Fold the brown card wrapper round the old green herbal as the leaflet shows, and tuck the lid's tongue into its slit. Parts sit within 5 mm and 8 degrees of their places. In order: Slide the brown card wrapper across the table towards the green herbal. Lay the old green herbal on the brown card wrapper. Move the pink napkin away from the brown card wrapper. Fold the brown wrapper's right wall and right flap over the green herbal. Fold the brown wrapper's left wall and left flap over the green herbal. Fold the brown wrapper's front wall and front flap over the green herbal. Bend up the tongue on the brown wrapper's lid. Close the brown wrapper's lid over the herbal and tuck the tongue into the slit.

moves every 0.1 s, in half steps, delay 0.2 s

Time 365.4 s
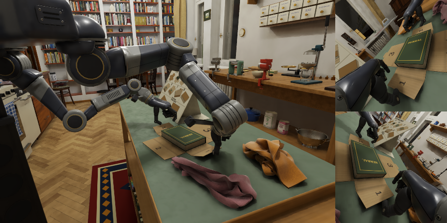C519 R544590398504597526516474595036t521512614i515583614m506544574r490540566l478539559e513510417 L498591461525597495405526515035t519487614i515418615m507456574r490460566l479461559e400574434

R488508523t494499499e492486515 L519506479e500500484
R487496525500500500500 L520494477t498501500
R489486520 L517484480t499501500
R490478519 L514480483t500501500
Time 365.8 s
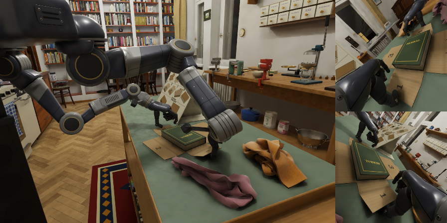C519 R541593401505595530516469594037t517511614i515583614m506544574r490540566l478539559e514511415 L499593458530595495406530515037t515489613i515418615m507456574r490460566l479461559e398576432

R489474520500498500500 L515476484t501500500
R483472520500490500500 L520472483
R476472521500482500500e480476523 L526468478
R469476522501474502500e483480517 L533472474
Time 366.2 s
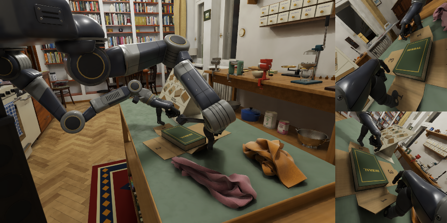C519 R538587405505595531514469594038t515511613i515583614m506544574r490540566l478539559e510507420 L503587453530595495406530515038t515490613i515418615m507456574r490460566l479461559e400574431

R466482522498468501500t501497504i500502504e482486519 L537476473499500498500
R464484523496466501500e476476524 L540486473488496495500
R461484526493466501500t501497505i500503505e471462522 L542494475478492493500
R460490527489466499500t499496508i500503507e466452522 L538506480475492495500
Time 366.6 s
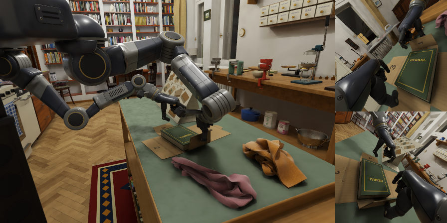C519 R531581409499595531497469595039t514510614i515584615m506544574r490540566l478539559e506504424 L509581448530595494406531515037t515489613i515418615m507456574r490460566l479461559e406570430

R461494528487466498500t502499506i500503505e460458527 L531516487475494498500
R465502530485466497500t500499506i500507505e452478536 L522524492477496501500
R471512530483468496500t504503502i500503502e444492543 L513528494481498503500
R474520531483470493500t502497501i500508501e442500543 L509522498
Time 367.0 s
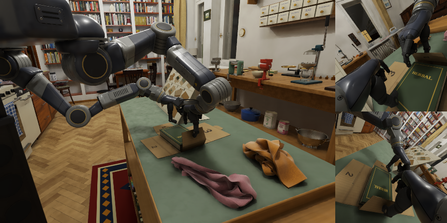C519 R521578415493598521469478593048t514503623i515589624m506544574r490540566l478539559e499496429 L517581442534591477407535503037t515489613i515418615m507456574r490460566l479461559e409567429

R472524529482472492500t503495500e437502541 L506514500
R476528521482476492500t505493500i500505500 L503508500500500500500
R482530516484482490500t503496500
R489528509490490495500
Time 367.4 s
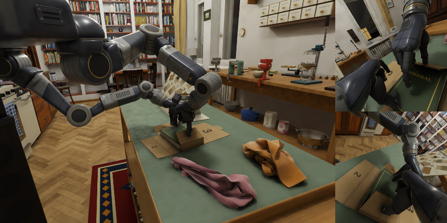C519 R514582421496600506448493585056t515499624i515597625m506544574r490540566l478539559e487496438 L518585441533590472406535501037t515489613i515418615m507456574r490460566l479461559e410566429

R497524505t501499500
R503516503500500500500t501500500
R503512500
Rt500502500 L504506502
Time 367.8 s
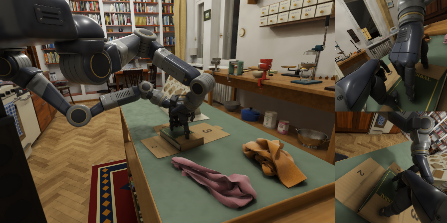C519 R512586423500600499442501581062t517494624i515599625m506544574r490540566l478539559e480498442 L518585441533590472406535501037t515489613i515418615m507456574r490460566l479461559e410567429

hold
Rt500503501
Rt500503501
Rt499508501i500494500 L496496511500496503500
R506514500 L482484531502490506500
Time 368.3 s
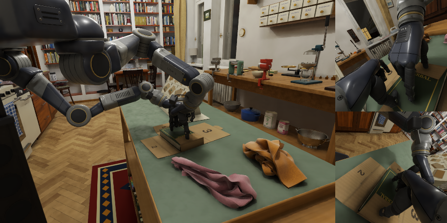C519 R512586423501600499442502581062t517494624i515599625m506544574r490540566l478539559e479499443 L518585441533590472406535501037t515489613i515418615m507456574r490460566l479461559e410567429

Rt498507500i500494500 L469480543506482510500
Rt498507501i500495501r500500499 L457490545509476516500
R510514505i500495501m500500498r500501498l501500499 L446500536511472519500
R519514513t499508501l501500498 L439506521513470518500
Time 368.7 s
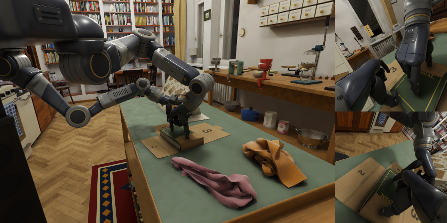C519 R512586423501600499442502582060t517495624i515596625m506544574r490540566l478539559e479499443 L513581447532592476405531494037t515489613i515418615m507456574r490460566l479461559e408568429

R530514519t498508501i500495501m500500497r500500498 L432512495511468519500
R534516521r500500498l500500498 L428518462511468519500e446536456
R534516521 L429522440512470516500
R534516521 L436524429509472513500
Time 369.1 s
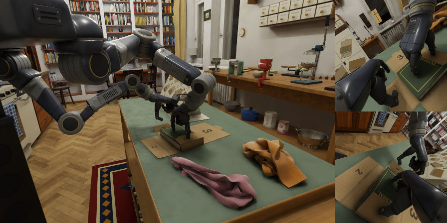C519 R514586424500600498442501582057t520496624i515594625m506544572r490541564l479540558e480499442 L498582451523597490405520474037t515489613i515418615m507456574r490460566l479461559e401574426

R535516522e515502493 L452528423508476512500
R535516522e516500491 L469530418505484509500
R527516516 L481530416504488507500
R511516504 L485530415505490506500
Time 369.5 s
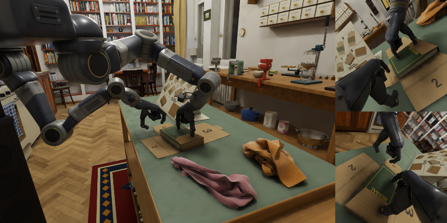C519 R519585428500600498442501582055t521498624i516593626m506544571r490540563l479540557e483500441 L483586437515599502411514456037t515489613i515418615m507456574r490460566l479461559e389581418

R504516499 L491524434504494505500
R503516500
L503506495
hold
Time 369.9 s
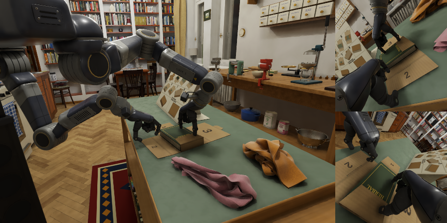C519 R521585429500600498443502582055t520498624i515593626m506544571r490540563l479540557e483500441 L479591420511599506415513449037t515489613i515418615m507456574r490460566l479461559e385582414

hold
hold
L490492543499514496500
L475482585498526491500
L478482603498532489500
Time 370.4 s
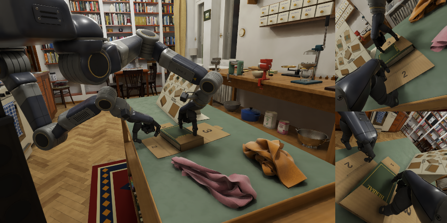C519 R521585429501600499443501582055t519498624i514593626m506544571r490540563l479540557e483500441 L479591419511599506415512450037t515489613i515418615m507456574r490460566l479461559e385582414

L492486604500534487500
L514496602500532487500
L534504597498528486500
L546508593498528486500e535488522
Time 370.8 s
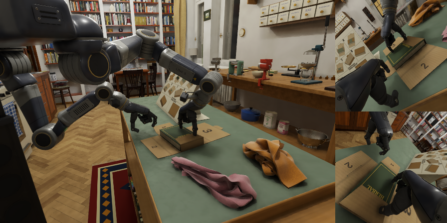C519 R521585429501600499443501582055t519498624i515592626m506544571r490540563l479540557e483500441 L474587439520598501407519470037t515489613i515418615m507456574r490460566l479461559e379585421

L552512585498526486500
L561518561498522486500
L565526539497518487500
L554530517498512491500
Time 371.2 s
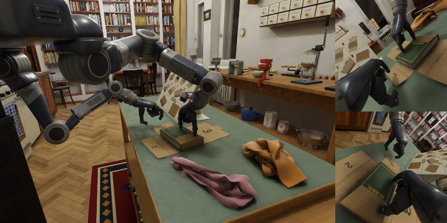C519 R521585429501600499443501582055t519498624i515592626m506544571r490540563l479540557e483500441 L483587459530595495405529490037t515489613i515418615m507456574r490460566l479461559e387582427

L537530503500506494500
L523522490
L517512483
L516506481
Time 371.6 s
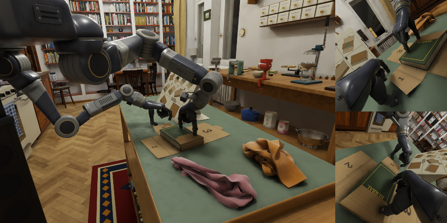C519 R521585429501600499443501582055t519498624i515592626m506544571r490540563l479540557e483500441 L494592464536593490407536499037t515489613i515418615m507456574r490460566l479461559e393579431

L516506481
L515500484
L514496485
L512490487
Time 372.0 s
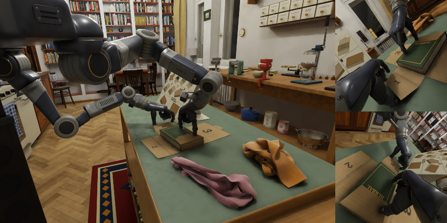C519 R521585429501600499443501582055t519498624i515592626m506544571r490540563l479540557e483500441 L497593460536593491407536499037t515489613i515418615m507456574r490460566l479461559e393579430

L509488487
L509492492
hold
L506504500t502500500
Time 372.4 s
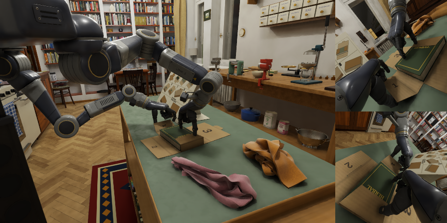C519 R521585429501600499443501582055t519498624i515592626m506544571r490540563l479540557e483500441 L498590457536593491407536499037t514489613i515418615m507456574r490460566l479461559e394578429

hold
hold
hold
hold
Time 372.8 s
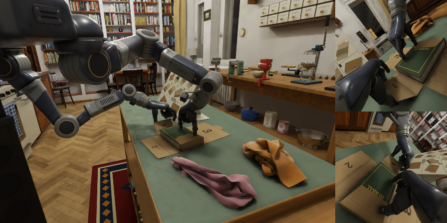C519 R521585429501600499443501582055t519498624i515592626m506544571r490540563l479540557e483500441 L498590457536593491407536499038t515490613i515418615m507456574r490460566l479461559e395578429

L506506500t501499500
hold
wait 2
Rt496507501i500496501 L503502503498494494500
Rt497517501i501486501m500500499r500501499l500500499 L500500503495488488500
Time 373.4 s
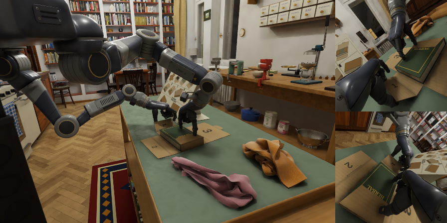C519 R521585429501600499443501582055t519498624i515592626m506544571r490540563l479540557e483500441 L499590457536593490407536499037t515489613i515418615m507456574r490460566l479461559e395578429

Rt498528499i502475499m500500497r500501498l500501498 L500502503497486487500
Rt498540496i503463495r500500497 L498502504497484487500
Rt500539495i503466494m500500497r499500497l501501498 L500502506494484487500
Rt497491500i499522500m500500506r500499505l500499505 L500502506494482487500
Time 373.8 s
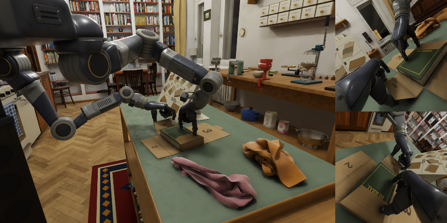C519 R521585429501600499443501582047t518503625i515586626m506544570r491541562l479540556e483500441 L498589457543590491410543492037t515489613i515418615m507456574r490460566l479461559e391580427

Rt497479500i498533503m500500503r500499506 L500502506495482488500
Rt497469500m500500503l500499505 L501502507494482490500
Rt496471498i499511499m500500503 L502504506492482491500
Rt496473497i500502500 L503502503492484494500
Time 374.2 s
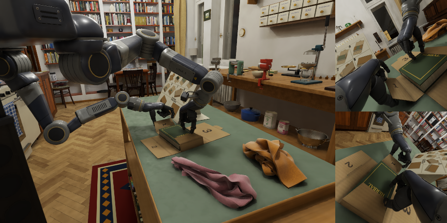C519 R521585430501600499442502582029t517519625i515582626m506543572r490540564l479539558e483499441 L498588458553585494417551479037t515489613i515418615m507456574r490460566l479461559e385583424

Rt495479496 L503504503493484495500t500500499
L501504504492482497500
Rt499498499 L500502506484478500500
R506512500500502500500t501505502i501494501 L501500507478476506500t501501500e509494471
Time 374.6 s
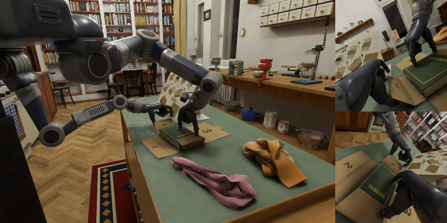C519 R521586430500600500442500582065t514489623i515595625m506543574r490540566l479539560e484500441 L497588459559581497423554465037t515489613i515418615m507456574r490460566l479461559e382584422

R507510499505506503500t502525504i501480501m500500498r500501498l500500498 L505496503475476508500
R509506495511510506500t502532504i501474500m500500497r500500497l501500497 L507494496475478511500
R507506496513512509500t502537503i501475499m500500497 L508488491476480512500
R504506502519510513500t503506501i499518499m500500501r500500502l500500501 L513480484477482510500t501500501
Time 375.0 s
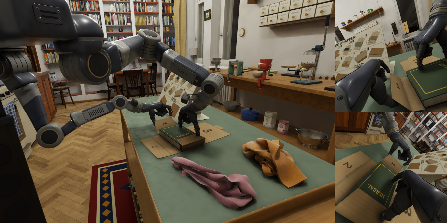C519 R521586430498600502444497582063t513488622i516589626m506543574r490540566l479539560e485500440 L497587459558582494430546445037t515489613i515418615m507456574r490460566l479461559e384583417

R501508502526506517500t505500500i499525500r500500502 L516480476480484507500
R502504499532504522500t506491499i499526499 L519482467483486504500
R505504496535502522500t507492499i500510499m500500501r500500501e560512456 L523490459487490506500
R505504493535500522500t508494500 L523500456490494506500
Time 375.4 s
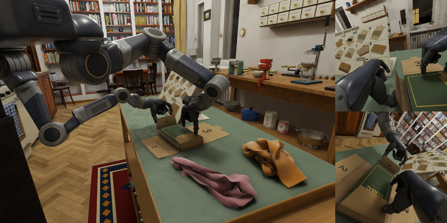C519 R522583429494599511449487585043t511504625i515581627m506543573r490540565l479539558e491499436 L498583456554584488435532431038t515490613i515418615m507456574r490460566l479461559e391579412

R503510495524502516500t508495500 L521512460
Rt509496500 L518520472498498501500
R500518503t509496500 L513526481
R500520503501500504500t510496500 L511528488
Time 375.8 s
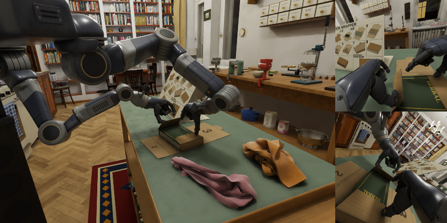C519 R522580429481593532452463580060t511496624i515598625m506543574r490540566l479539559e501501429 L502581447552584484440523424037t515489614i515418615m507456574r490460566l479461559e395576408

R498524504490500498500t510497500 L509526492
R495530507478502490500t510498500 L507520496t500502500
R494530508473502487500t510497500e451484535 L503514500
R495530507473502487500t511497500
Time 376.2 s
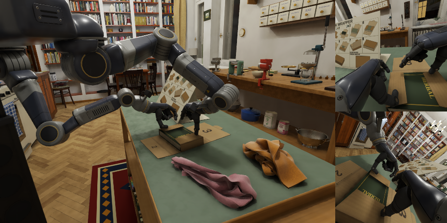C519 R522581430483594529451466581061t513495624i515598625m506543574r490540566l479539559e499501431 L504585443552584484440522423036t516488613i515418615m507456574r490460566l479461559e394576407

R495530504473504487500 Lt498503501
R497528500473504487500t511499499
R500522500483502493500 Lt497503501
Rt507501499
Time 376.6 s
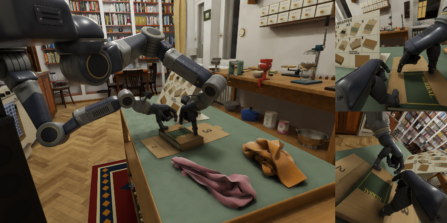C519 R521584431497600507449492586063t516493624i515598625m506543574r490540566l479539559e487498439 L504586443552584484440522423036t517488613i515418615m507456574r490460566l479461559e393577407

Rt496506501i501494501 Lt497504500
Rt493512502i501489502m500500497r500500497l500500498
Ri501490502l501500497 Lt497505500
Rt494509502i502492502m500500497
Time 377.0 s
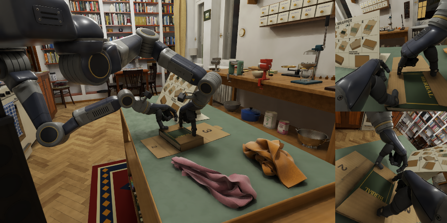C519 R521586431500600500449500586064t523492623i514599625m506543574r490540566l479539559e483499441 L504586442552584484440523423036t516488613i515418615m507456574r490460566l479461559e394577407

Rt495505501i501496501m500500497r500500497l501501498 L500506500501502502500
Rt496503501i501497501m500500497l500501498 L480492496505506506500
Rr499501498 L457480490512510511500
Rt496502500i501498500m500500501r499501500l500499500 L446482480517516517500t500500501
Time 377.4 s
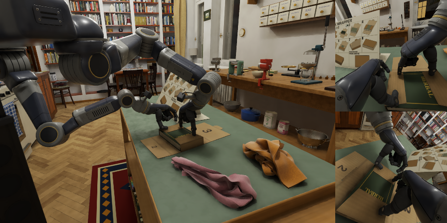C519 R521585431500600500450500587060t519495625i514598625m506543571r491540563l479539556e483499441 L503586442552584484439523424038t515490613i515418615m507456574r490460566l479461559e393577407

Rt496505500i501495501m500500501l500500501 L447494472518520521500t501498500
Rt497510501i502490502m500500499r500501499l500500499 L447504466518522524500t502497500
Rt497509501i502491502m500500497r500501497l500501498 L446510462518522524500
Rt496507501i501493501 L451516458520520523500e468510496
